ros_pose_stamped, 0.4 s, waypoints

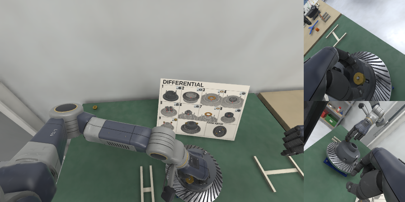R 325 -454 227, -5 33 -94, -17 93 33, 5, tips 15 32 124, 16 61 125, 7 43 74, -10 41 66, -21 39 60. L 246 -125 160, 0 0 -100, 9 100 0, 37, tips 15 -21 124, 23 -73 126, 6 -73 125, -10 -41 66, -21 -39 60. Base. Camera 112 1 704, 67 4 -74, 5 -100 0
right_pose: {position: {x: 0.3249, y: -0.4536, z: 0.2273}, orientation: {x: 0.086, y: -0.982, z: -0.169, w: 0.009}}
right_gripper: {position: 0.0052}
right_thumb: {thumb_x: 0.0151, thumb_y: 0.0321, thumb_z: 0.1243}
right_index: {index_x: 0.0159, index_y: 0.0611, index_z: 0.1251}
right_middle: {middle_x: 0.0066, middle_y: 0.0435, middle_z: 0.0744}
right_ring: {ring_x: -0.0097, ring_y: 0.0406, ring_z: 0.0659}
right_little: {little_x: -0.0209, little_y: 0.0395, little_z: 0.0597}
left_pose: {position: {x: 0.2457, y: -0.1249, z: 0.1604}, orientation: {x: -0.044, y: -0.999, z: 0.000, w: 0.001}}
left_gripper: {position: 0.0367}
left_thumb: {thumb_x: 0.0145, thumb_y: -0.0211, thumb_z: 0.1240}
left_index: {index_x: 0.0235, index_y: -0.0726, index_z: 0.1257}
left_middle: {middle_x: 0.0063, middle_y: -0.0729, middle_z: 0.1251}
left_ring: {ring_x: -0.0095, ring_y: -0.0405, ring_z: 0.0662}
left_little: {little_x: -0.0211, little_y: -0.0393, little_z: 0.0598}
base: {forward: 0.0000, left: 0.0000, turn_left: 0.000}

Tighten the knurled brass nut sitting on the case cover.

right_pose: {position: {x: 0.3248, y: -0.4538, z: 0.2273}, orientation: {x: 0.084, y: -0.982, z: -0.167, w: 0.003}}
right_gripper: {position: 0.0055}
right_thumb: {thumb_x: 0.0150, thumb_y: 0.0322, thumb_z: 0.1243}
right_index: {index_x: 0.0153, index_y: 0.0611, index_z: 0.1253}
right_middle: {middle_x: 0.0066, middle_y: 0.0435, middle_z: 0.0746}
right_ring: {ring_x: -0.0097, ring_y: 0.0406, ring_z: 0.0661}
right_little: {little_x: -0.0214, little_y: 0.0395, little_z: 0.0587}
left_pose: {position: {x: 0.2449, y: -0.1253, z: 0.1509}, orientation: {x: -0.044, y: -0.999, z: 0.000, w: 0.000}}
left_gripper: {position: 0.0371}
left_thumb: {thumb_x: 0.0146, thumb_y: -0.0207, thumb_z: 0.1241}
left_index: {index_x: 0.0235, index_y: -0.0712, index_z: 0.1253}
left_middle: {middle_x: 0.0062, middle_y: -0.0727, middle_z: 0.1245}
left_ring: {ring_x: -0.0096, ring_y: -0.0409, ring_z: 0.0647}
left_little: {little_x: -0.0209, little_y: -0.0393, little_z: 0.0599}
base: {forward: 0.0000, left: 0.0003, turn_left: 0.001}
